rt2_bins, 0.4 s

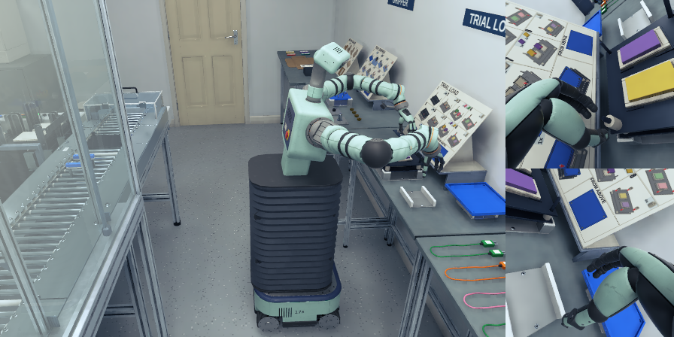R 473 -292 141, 0 0 -100, 85 53 0, 66, tips 13 0 105, 18 78 105, 3 78 105. L 522 101 135, 1 -1 -100, -50 86 -2, 28, tips 13 -19 104, 18 -59 105, 4 -59 106. Base. Camera -231 -1599 877, 1 88 -47, 100 -3 -3

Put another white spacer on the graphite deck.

0 128 128 128 128 128 128 47 128 128 128 128 128 128 128 128 128 141 193 142 127 129 136 167 128 128 128 128 128 128 128 128 128 128 128 128
